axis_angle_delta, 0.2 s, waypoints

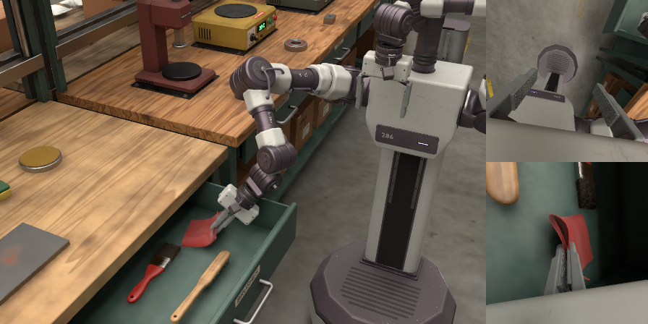R 567 -418 769, 41 -53 -74, 16 -76 63, 4. L 305 -56 1121, 0 0 -100, 0 -100 0, 104. Camera 1564 181 1757, -75 -38 -55, -45 89 0

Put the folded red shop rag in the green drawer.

right position: -0.1 0.4 0.0; rotation: 0.87 0.49 0.01 0.6; gripper: 1.5
left rotation: -0.44 0.89 0.14 0.1
